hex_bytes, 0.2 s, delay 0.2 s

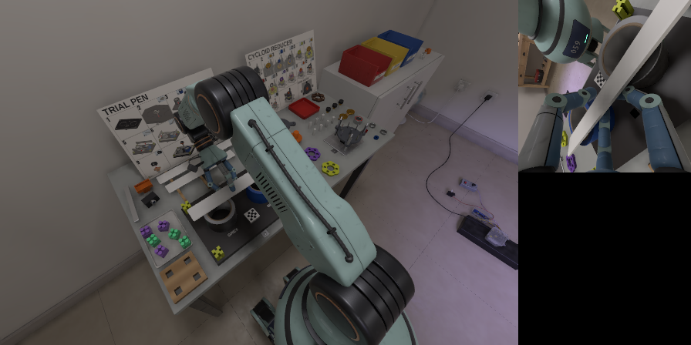R -97 602 388, 48 65 -59, -41 76 50, 29, tips 0 -22 147, 19 11 147, -20 11 147. Base. Camera 710, 0 80 60, 100 0 0

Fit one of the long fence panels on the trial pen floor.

800800800800800800E7D8008267FF7E27E37F68177E7801800800800
